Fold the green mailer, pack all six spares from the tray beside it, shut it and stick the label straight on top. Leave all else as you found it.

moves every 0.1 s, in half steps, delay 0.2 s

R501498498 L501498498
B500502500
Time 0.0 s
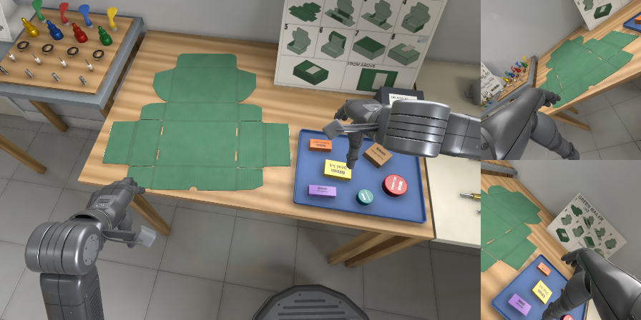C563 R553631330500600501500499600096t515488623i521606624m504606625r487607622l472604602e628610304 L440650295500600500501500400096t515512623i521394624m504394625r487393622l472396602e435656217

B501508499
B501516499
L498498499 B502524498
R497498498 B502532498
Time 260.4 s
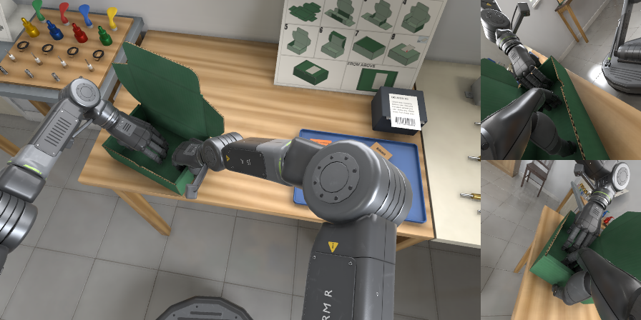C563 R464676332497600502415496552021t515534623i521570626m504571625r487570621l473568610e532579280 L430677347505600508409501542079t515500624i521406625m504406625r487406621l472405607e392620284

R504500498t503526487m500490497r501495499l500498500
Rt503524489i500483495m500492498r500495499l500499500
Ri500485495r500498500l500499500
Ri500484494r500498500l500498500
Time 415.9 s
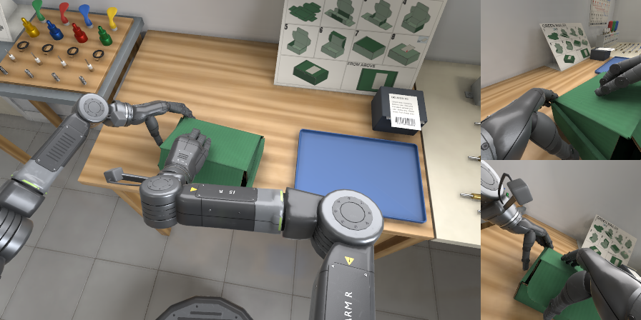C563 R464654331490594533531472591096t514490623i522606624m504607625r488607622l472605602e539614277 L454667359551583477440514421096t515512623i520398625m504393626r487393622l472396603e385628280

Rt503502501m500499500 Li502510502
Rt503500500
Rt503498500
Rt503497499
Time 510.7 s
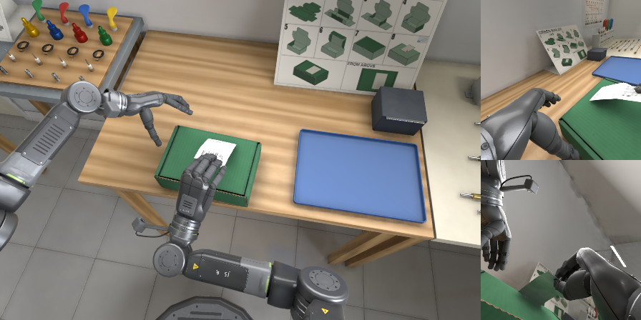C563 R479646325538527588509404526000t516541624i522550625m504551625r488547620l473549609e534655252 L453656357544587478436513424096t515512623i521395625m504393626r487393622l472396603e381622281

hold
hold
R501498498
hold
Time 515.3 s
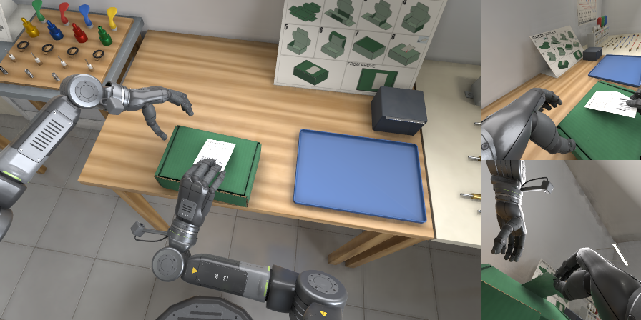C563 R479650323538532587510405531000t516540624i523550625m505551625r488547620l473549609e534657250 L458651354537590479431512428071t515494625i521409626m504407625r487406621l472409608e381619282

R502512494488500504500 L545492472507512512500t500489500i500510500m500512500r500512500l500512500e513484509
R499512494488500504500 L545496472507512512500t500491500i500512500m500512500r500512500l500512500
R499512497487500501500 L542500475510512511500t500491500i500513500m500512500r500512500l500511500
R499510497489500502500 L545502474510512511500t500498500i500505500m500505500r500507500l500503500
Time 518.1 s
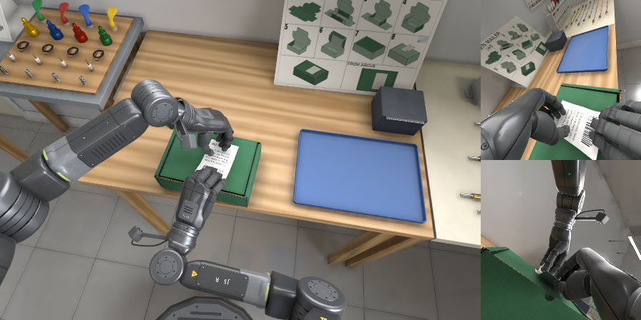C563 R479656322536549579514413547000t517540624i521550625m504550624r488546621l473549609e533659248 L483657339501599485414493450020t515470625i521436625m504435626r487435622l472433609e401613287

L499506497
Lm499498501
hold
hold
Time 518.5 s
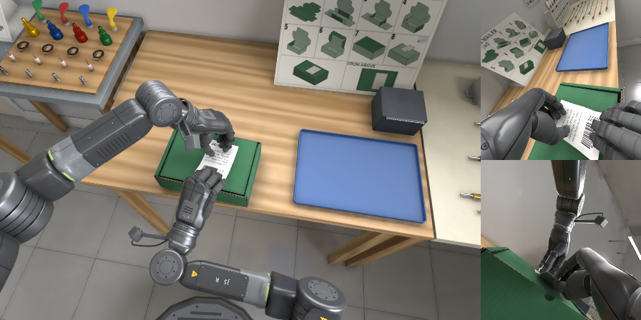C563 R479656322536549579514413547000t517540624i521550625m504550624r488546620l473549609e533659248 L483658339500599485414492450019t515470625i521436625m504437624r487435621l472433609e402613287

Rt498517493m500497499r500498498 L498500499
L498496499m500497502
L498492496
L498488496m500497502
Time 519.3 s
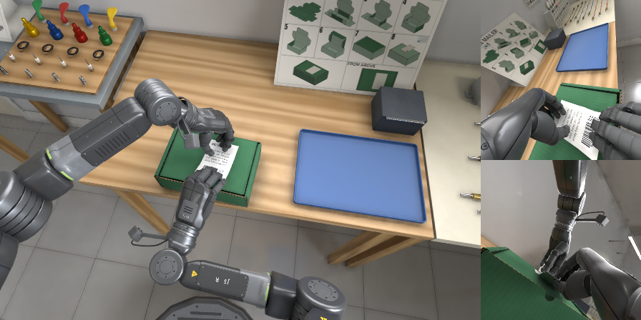C563 R479656322536549579514413547000t516540624i521550625m504550625r488546620l473549609e533659248 L483657339499599485414492450020t515470625i521436625m504434627r487435622l472433609e401612287

hold
R497496493t498513495i499491496m500498499
R496494488t499504499i499497499m500499500r500499500
R494492480t500499500i500501500m500501500r500501500l500501500
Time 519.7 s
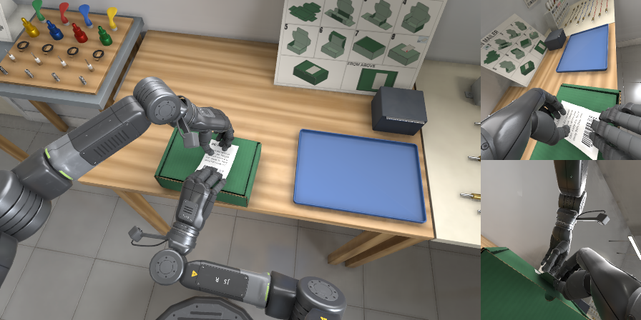C563 R479656322536549579514413547000t516540624i521550625m504550625r488546620l473549609e533659248 L483656339499599484414492450020t515470625i521436625m504436625r487435622l472433609e401612287

R494490472t500499500i500501500m500501500r500502500l500502500e495510485
R496488469t500498500i500502500m500502500r500503500l500503500e494516477
R497488467t500498500i500502500m500503500r500503500l500503500 L500498496
R498488466t500496500i500504500m500504500r500504500l500504500e494520472 L498498484
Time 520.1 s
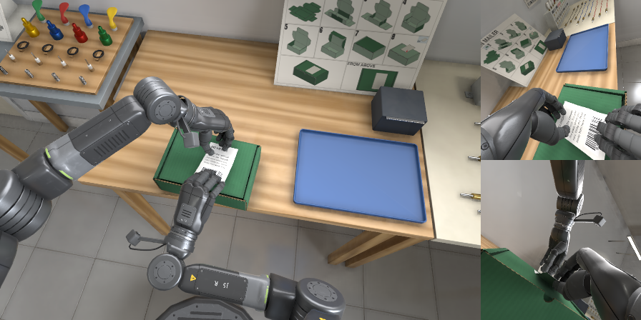C563 R478655318536549579514413548000t517538624i521552625m504551625r488547620l473551609e532660246 L483656339499599484414492450020t515470625i521436625m504436625r487435622l472433609e401612287

R506486466t500496499e498522466 L496496473501500498500
R532476466495498504500t499497499m500502500 L494496465e464502496
R561464465491496506500 L492496464502498497500
R583458470487494509500 L493500462
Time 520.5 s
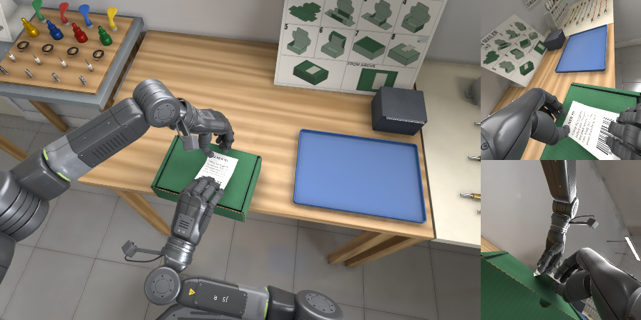C563 R478653312536550579515413548006t517534624i521555625m504555625r488551620l473555609e533664240 L483656336500599485414492450020t515470625i521436625m504436625r487435622l472433609e397613287

R588458478487494509500 L496504466500500496500
R586462489488494507500e587468480 L498508477
R585468498490494505500t499501500 L498510492
R586470503491496503500 L499510497
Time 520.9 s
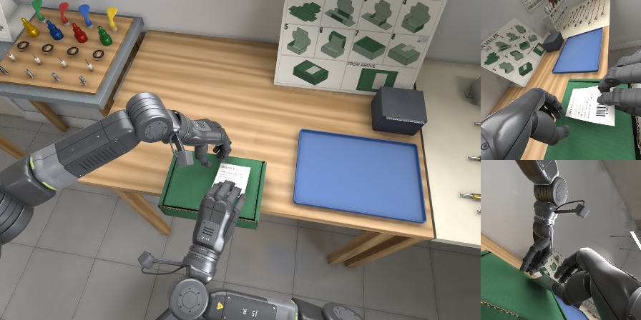C563 R494646306529558576518419556008t516533623i521556625m504556625r488551620l473555609e550660235 L482656329503599486414495449020t515470625i521436625m504436625r487435622l472433609e391615286

R590470508492494505500e596442474 L499510497
R591472511491494506500 L499508497
R591476514491494506500t501501501 L497510498
R580482516492494505500e582422462 L497510498
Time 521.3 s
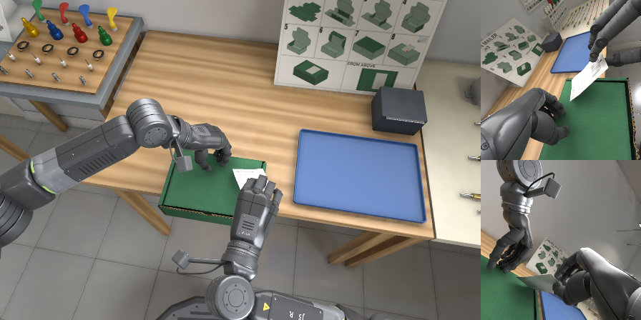C563 R511641307524564573518423561007t515534623i521556625m504556625r488551620l473555609e568649229 L482658329503599486414495449019t515470625i521436625m504436625r487435622l472433609e391616285

R571484519493496503500
R552488519495496504500 Lm500498502
R535494516496498502500 Lr500498501
R519498507 Lm500497503
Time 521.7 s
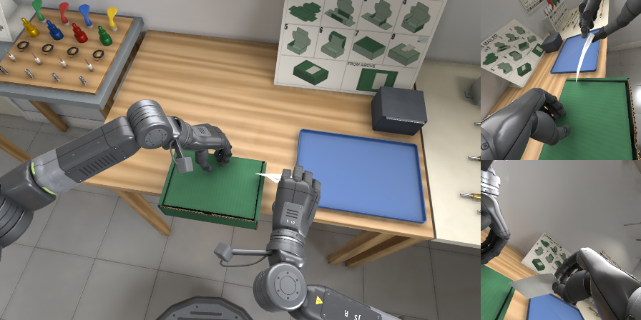C563 R526638310519569570518427566006t516535624i521556625m504556625r488551620l473555609e582635222 L482659329503599486414496449019t515470625i521436625m504437624r488436621l472433609e392616285

hold
Rt500500499 Lm500496503
hold
R497498501 Lr500498500
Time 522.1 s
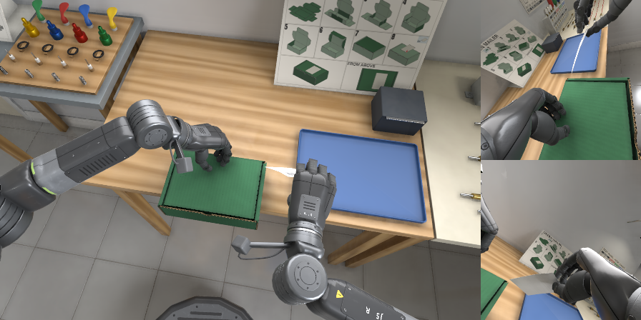C563 R530637312518570570518428567006t516535624i521556625m504556625r488551620l473555609e584633221 L482658329503599487414496449019t515470625i521436625m504437625r488436622l472433609e391616285

Rt500499500 Lm500495503
hold
R494496501 Lm500494503
hold
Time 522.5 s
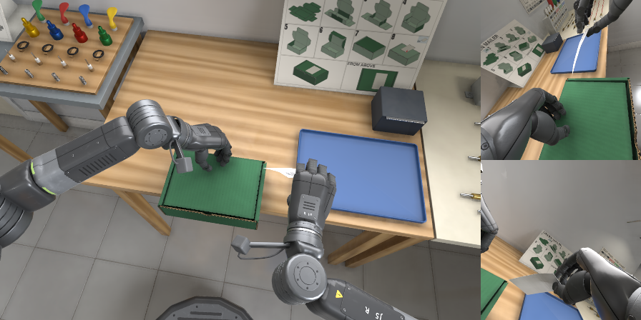C563 R530637312518569570518428567006t516534623i521556625m504556625r488551620l473555609e584633221 L482658329503599487414496449019t515470625i521436625m504437625r488434622l472433609e391616285

Lr500501500
Lm500493503
Rt501500500
Lr500501500
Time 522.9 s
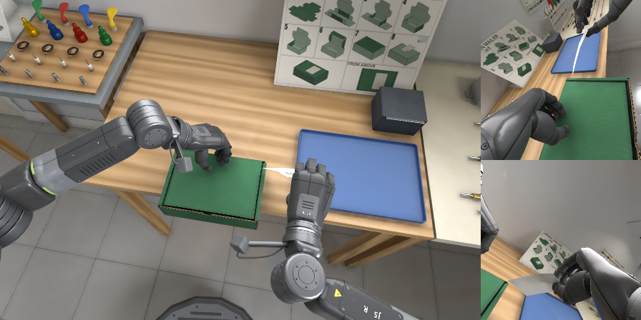C563 R530637312518569570518428567006t516534624i521556625m504556625r488551620l473555609e583633221 L482658329503599487414496449019t515470625i521436625m504437625r488434622l472433609e391616285

Lm500492503
hold
hold
L498502496m500492504
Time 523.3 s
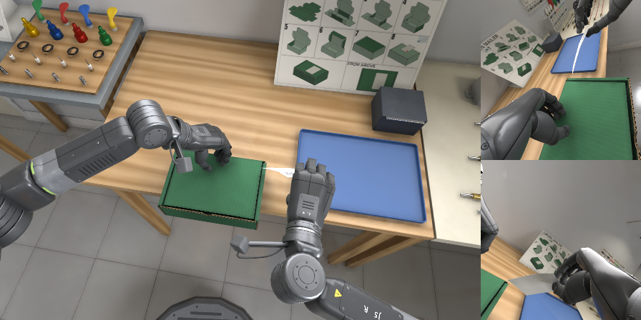C563 R530637312518569570518428567006t517534624i521556625m504556625r488551620l473555609e583633221 L482658329503599487414496449019t515470625i521436625m504437625r488435622l472433609e391616285

Rt500500501 L498496496
L498488496m500492504
Rt499500500 L499482497
R498498499 L498478499
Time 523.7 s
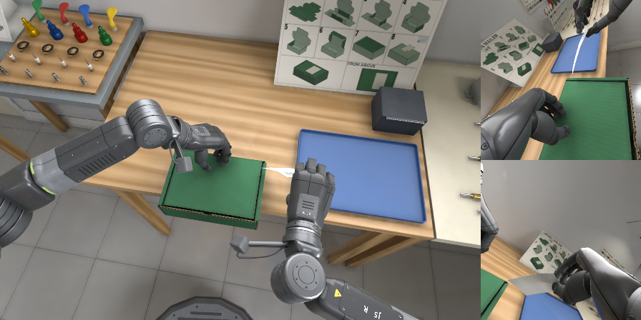C563 R529637312518569570518428567007t517534624i521556625m504556625r488551620l473555609e583633221 L481658329503599486414495449020t515470625i521436625m504435626r488435622l472433609e391615285

L498476499m500504498
Lm500506497
Lm500506497
L498496499
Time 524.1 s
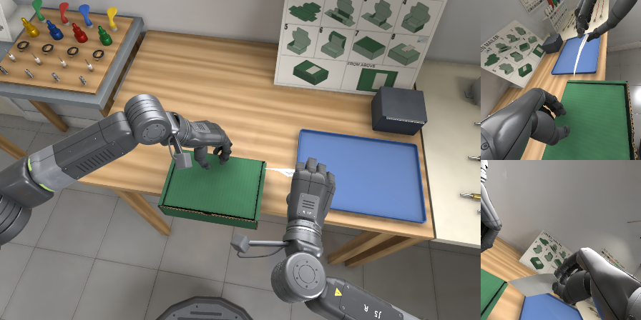C563 R530637312518569570518428567006t516534624i521556625m504556625r488551620l473555609e583633221 L482654329503599485414495449022t515470625i521436625m504431627r488435622l472433609e391613286

hold
hold
hold
hold
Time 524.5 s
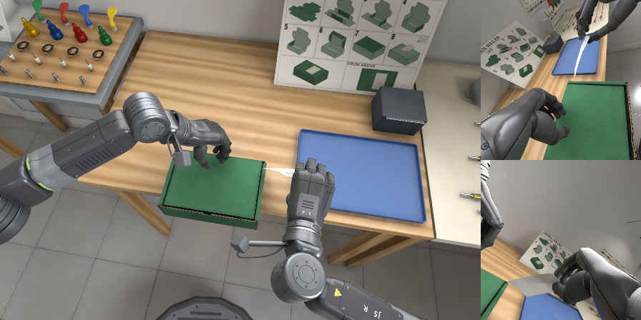C563 R530637312518569570518428567007t516534624i521556625m504556625r488551620l473555609e583633221 L482654329503599485414495449020t515471625i521436625m504436625r488435622l472433609e392613286

L497498498
hold
L496500500
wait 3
Rt501500500 L505488484504496493500t500505500i500496500m500496500r500495500l500496500
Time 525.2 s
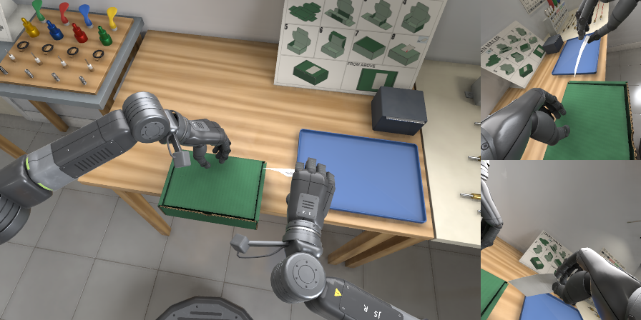C563 R530637312518570569518428567007t516534624i521556625m504556625r488551620l473555609e583633221 L481654329503599485414495449020t515471625i521436625m504436625r488435622l472433609e391614286

L512480470509492487500t500510500i500490500m500490500r500490500l500490500
L515476458509490482500t500515500i500485500m500485500r500486500l501488500
L512482455509490482500t501517500i500483500m500484500r500484500l500483500
L510486454509490482500t501518500i500483500m500483500r500483500l500484499e465514487
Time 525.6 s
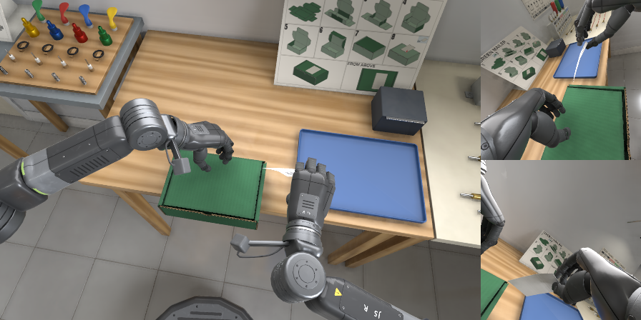C563 R530637312518569570518428567007t517534624i521556625m504556625r488551620l473555609e583633221 L484651325510599490416503446039t514480625i521426625m504426625r488426622l473424609e387615285

L507490452509490482500t500518500i500483500m500483500r500483500l500485497
Rt499500500 L504492450507492481500t500515500i500487500m500485500r500486500l500489496
L501494446506492483500i500492500r500491500
L499498440508492484500
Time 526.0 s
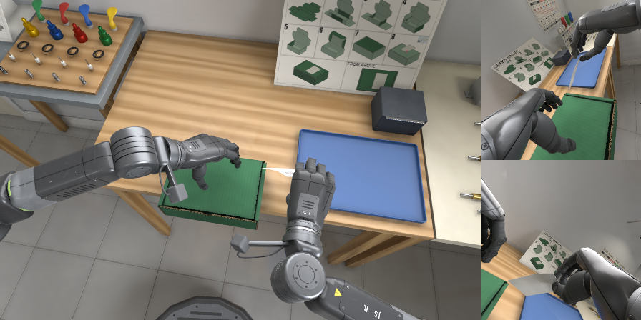C563 R530637312518569570518428567007t517534624i521556625m504556625r488551620l473555609e583633221 L486649316523597497421516441083t515503625i521404626m504404626r488404622l473404607e380619282

L496504436508490484500
L497508438508490484500
L495512449508490484500
L497526465509492487500
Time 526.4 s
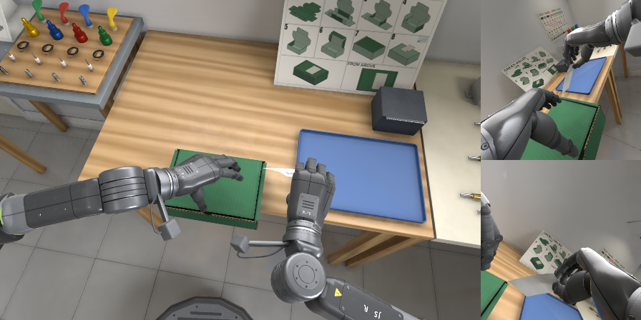C563 R530637312518569570518428567007t516534624i521556625m504556625r488551620l473555609e583633221 L486650305534594504428528437090t515506625i521401626m504400625r488400622l472401605e375627277

L497542479509492489500
L500546493508494491500
L500542500
L499530509
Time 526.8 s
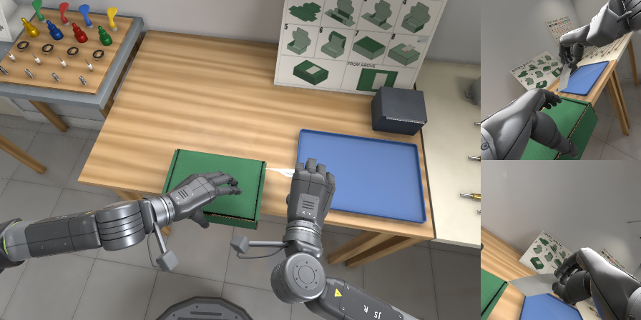C563 R530637312518569570518428567007t516534624i521556625m504556625r488551620l473555609e583633221 L486657300541591511434538435090t515506625i521401626m504400625r488400622l472401605e373638270

L500520512501500498500
L499508509
hold
hold
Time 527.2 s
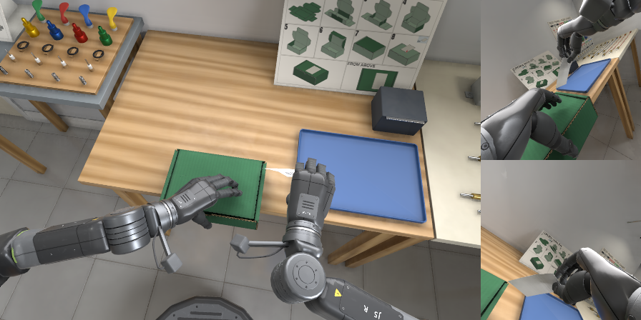C563 R530637312518569570518428567007t516534624i521556625m504556625r488551620l473555609e583633221 L486661302542590512435540436090t515506625i521401626m504400625r488400622l472401605e373640268

L500498504e500490507
L501498510
L501498517
L503496521
Rt500500501 L504496524
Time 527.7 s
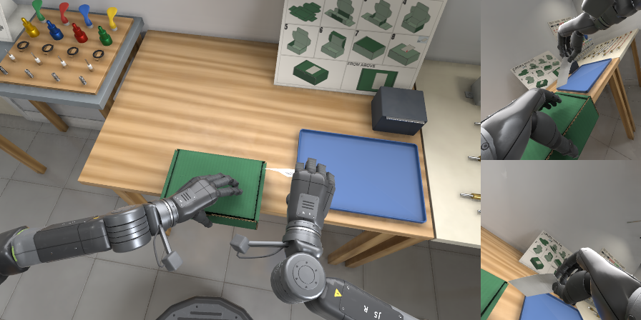C563 R530637312518569570518428567007t516534624i521556625m504556625r488551620l473555609e583633221 L487661303542590512435540436090t515506625i521401626m504400625r488400622l472401605e373639269

L503496528
Rt501500500 L503496528t499498500
L502496530
L503496528
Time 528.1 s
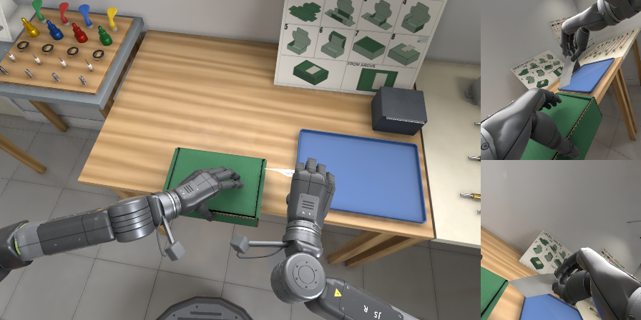C563 R530637312518569570518428567007t516534625i521556625m504556625r488551620l473555609e583633221 L488661308542590512435539436092t516508624i521401626m504400625r488400622l472401605e374637271

L503496528t498497500
L503496528
Rt499500500 L503496528t498497500
L503496528t498497500
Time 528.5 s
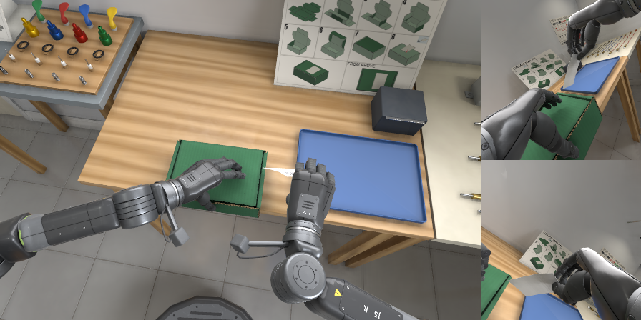C563 R530637312518569570518428567007t517534624i521556625m504556625r488551620l473555609e583633221 L489661314542590512435540436091t516507624i521401626m504400625r488400622l472401605e376635273

L503496528
L503496525
L503496521t498498500
L502496516
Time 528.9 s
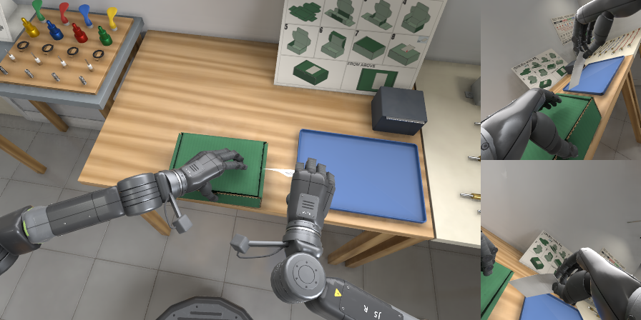C563 R530637312518569570518428567007t516534624i521556625m504556625r488551620l473555609e583633221 L490661320542590512435540436090t515505624i521401626m504400625r488400622l472401605e378633275

L500498512t498498501
L498498506
Rt500499500 Lt499498501
hold
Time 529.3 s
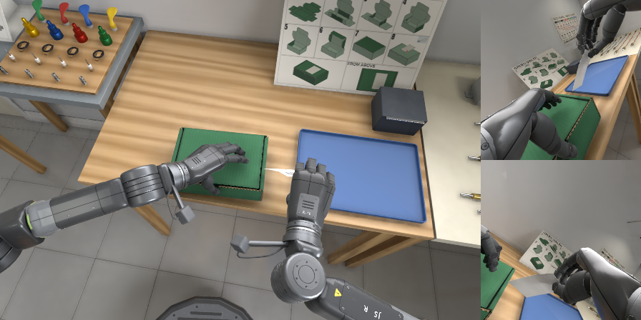C563 R530637312518569570518428567007t516534624i521556625m504556625r488551620l473555609e583633221 L491660323542590512435540436090t514506624i521401626m504400625r488400622l472401605e380632276

hold
hold
L499496494499500502500
Rt500501500 L501492491
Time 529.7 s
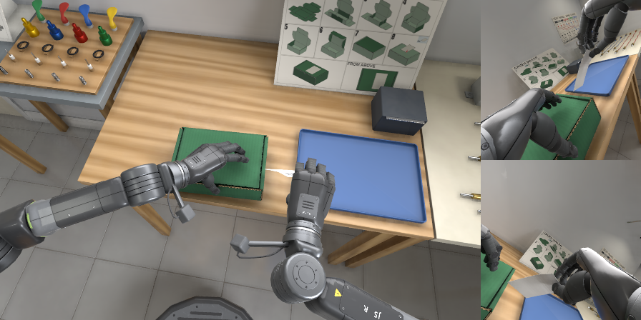C563 R530637312518569570518428567008t516533624i521556625m504556625r488551620l473555609e583633221 L491660323542590512435540435090t515506624i521401626m504400625r488400622l472401605e380632276

L502486489498502503500t499497500
L499482490497502505500t500499500
Rt501500500 L496476495493504507500t501502500
L494472498490504508500
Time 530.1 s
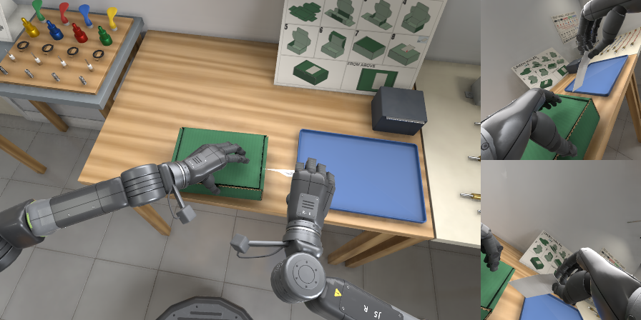C563 R530637312518570569518428567007t516534624i521556625m504556625r488551620l473555609e583633221 L491659322540591511434537435088t514503625i521401626m504400625r488400622l472401605e380630277

L489468502492504509500
L487468501493504507500e496456517
L489478502
hold
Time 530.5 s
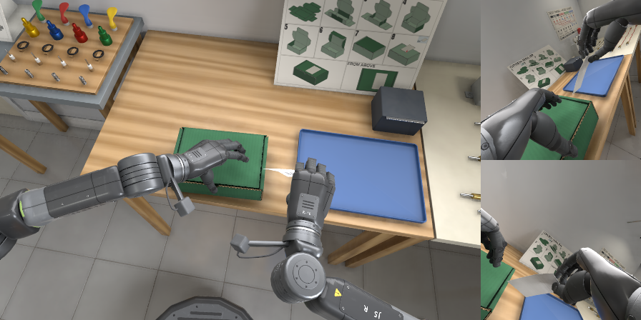C563 R530637312518569570518428567007t517534624i521556625m504556625r488551620l473555609e583633221 L489654322535593505430530435090t515506625i521401626m504400625r488400622l472401605e380623280

Rt499500500
hold
hold
R497494501504502498500 L485490505496502502500t500496500i500504500m500505500r500505500l500504502
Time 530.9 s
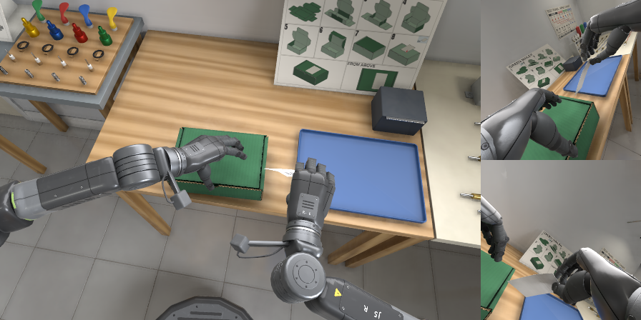C563 R530637312518570569518428567007t516534624i521556625m504556625r488551620l473555609e583633221 L489652322534594504429528435090t515506625i521401626m504400625r488400622l472401605e380621281

R495490504506504494500 L474484514495506504500t500490500i500510500m500511500r500510500l500509504
R490486508510506492500 L466480519494508506500t500490500i500510500m500512500r500511500l500510504
R485484512514508490500 L469484518494508506500t500491499i500510499m500512500r500511500l500511502
R483486515516510489500 L469484518494508506500t500491500i500510500m500512500r500511500l500512501
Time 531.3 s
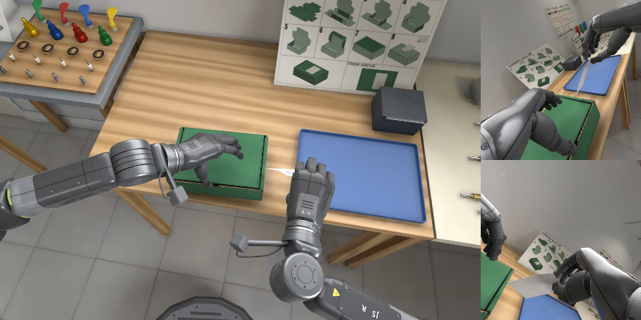C563 R529636313521567571517426565007t516534624i521556625m504556625r488551620l473555609e582635223 L486651324533595501427526436075t515499625i521408626m504408625r488408622l472407608e378617282

R479490518518512488500t500501499 L471486519494508506500t500491500i500511500m500512500r500511500l500511500
R476490518518512488500 L470488521494508506500t500490500i500512500m500512500r500512500l500511500
R473492516520512487500 L471490522495508504500t500491500i500511500m500505500r500507500l500504500
R473494516520512487500e459528531 L471492522495508504500t500490500i500506500m500505500r500506500l500504500
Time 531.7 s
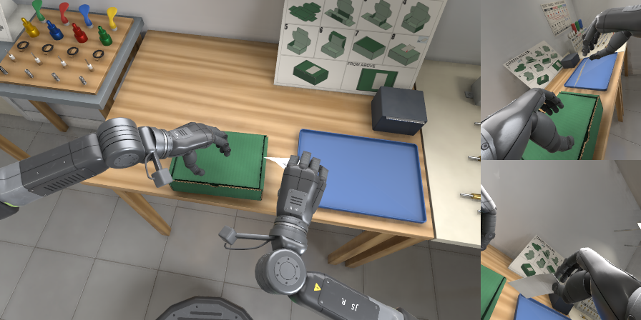C563 R527634317531557576516418556006t516534624i521556625m504556625r488551620l473555609e574643228 L480648327529596495423520440050t515487625i521422626m504423625r488422622l473422610e376613282

R470498514518512488500t500499500 L473494523494508506500t500498499r500504500
R467498514515510488500 L476496523497508505500t501486497i500509498m500507499
R461502513513510487500t500499501 L478498524497510505500t500497500i500501500m500501500
R450504511513510487500 L476500523498510503500t501490498i500505499m500502499
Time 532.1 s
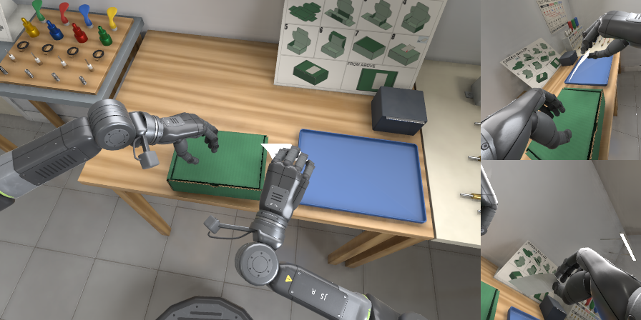C563 R522633320542545579512411544006t516534623i521556625m504556625r488551620l473555609e566648234 L475647332525596490419515443033t515478624i521430626m504430625r488430622l473427610e377612283

R439506510510510488500 L477500525496510502500t500504501i500496501m500498500
R430508512510510488500t501501500 L475502527496508502500
R428510515510510488500e425520539 L477504528498508503500
R429514514510510488500 L480504527498508503500i500499500
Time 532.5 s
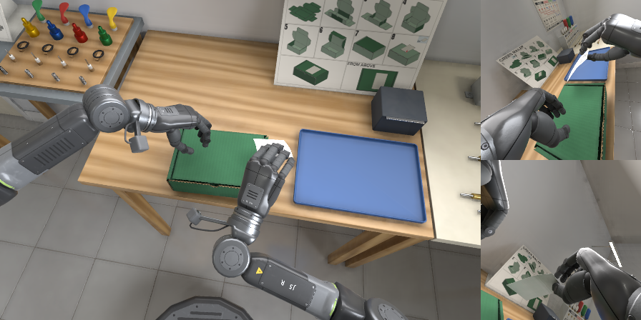C563 R512633323551535579507407536007t516533624i521556625m504556625r488551620l473555609e553655241 L470648337522597486415512449025t515472623i521433625m504432625r488430622l473428610e379612283

R435514513509508489500 L485504524499508502500
R437516512507506493500 L491504518499506502500
R440516511503504495500 L493504510
R446518510501504498500 L498500506
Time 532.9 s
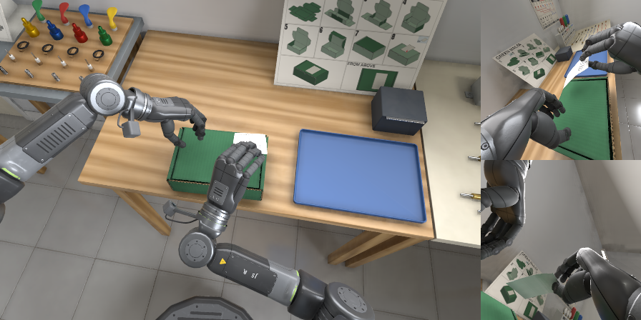C563 R499636326558525577502404529006t517534624i521556625m504556625r488551620l473555609e539658247 L467649343520597484412510453030t515476624i521431625m504431625r488430622l473428610e383612285

R455518507501504498500e453502515 L500498500500500500500
R466516504
R477510502t499500500 L499498497
R487504501
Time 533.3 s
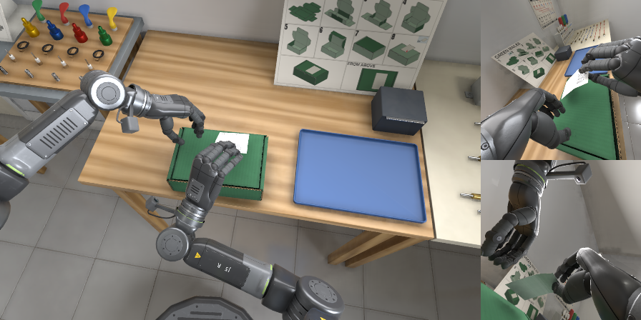C563 R489640328561523576500404528006t517534624i521556625m504556625r488551620l473555609e529659250 L466650344519597483412509454030t515476624i521431625m504431625r488430622l473428610e384612285

hold
hold
hold
hold
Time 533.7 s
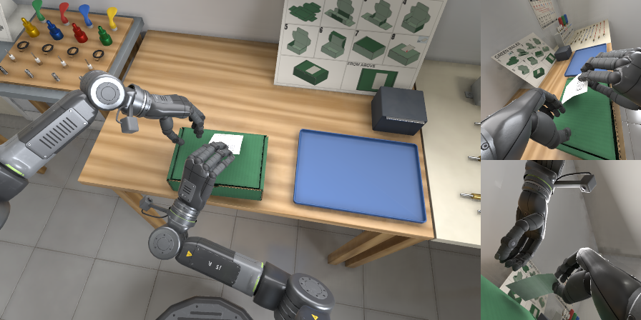C563 R486641329561523576500404528006t516534624i521556625m504556625r488551620l473555609e527659250 L466650344519597483412509454030t515476624i521431625m504431625r488430622l473428610e384612285

Rt500499500 L501498498
R503498495 L503498499
hold
hold
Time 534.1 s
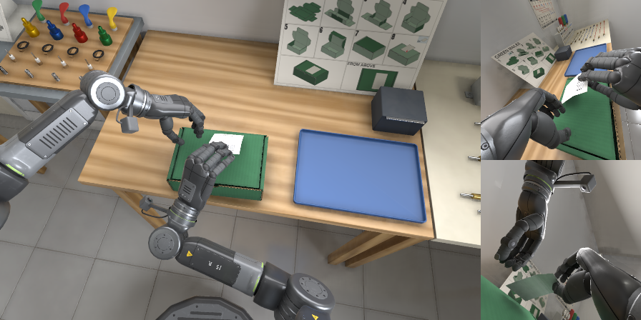C563 R486641329561523576500404528007t516534624i521556625m504556625r488551620l473555609e528659250 L466650344519597483412509454030t515476624i521431625m504431625r488430622l473428610e384612285

hold
hold
R499500497t501501500
R498502496500502500500
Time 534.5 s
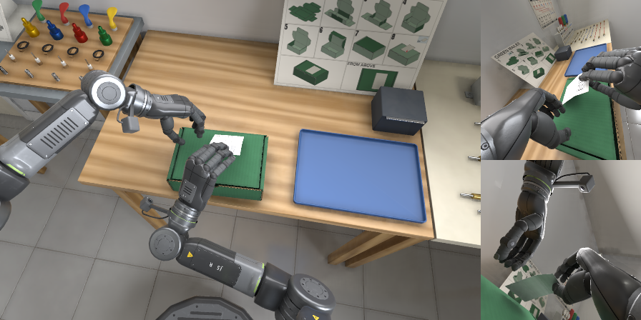C563 R487641329561523576500404528007t516533624i521556625m504556625r488551620l473555609e528659250 L466650344519597483412509454030t515476624i521431625m504431625r488430622l473428610e384612285

R496506495
R496506495500504500500
R499508494
R499508494
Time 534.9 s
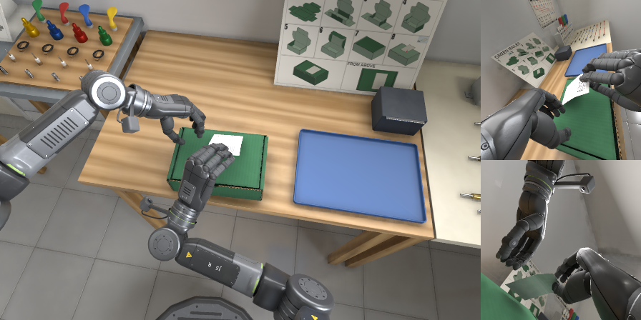C563 R486642328562523575501404528006t517534624i521556625m504556625r488551620l473555609e527659249 L466650344519597483412509454030t515476624i521431625m504431625r488430622l473428610e384612285

R499508497
R501504498
hold
hold
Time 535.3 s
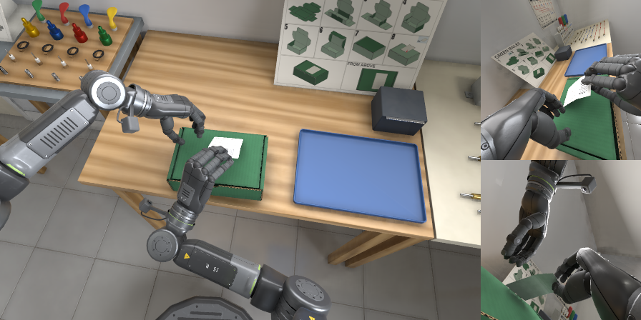C563 R486644328563523574501404528006t517534624i521556625m504556625r488551620l473555609e526660249 L466650344519597483412509454030t515476624i521431625m504431625r488430622l473428610e384612285

Rt499500500
hold
hold
hold
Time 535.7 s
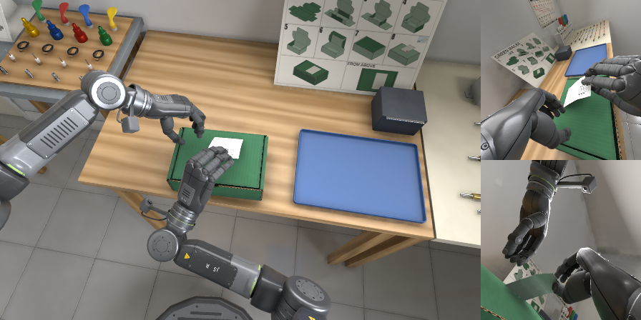C563 R486644328563523575501404528006t516534624i521556625m504556625r488551620l473555609e526660249 L466650344519597483412509454030t515476624i521431625m504431625r488430622l473428610e384612285

hold
Rt500499500
hold
R499498497
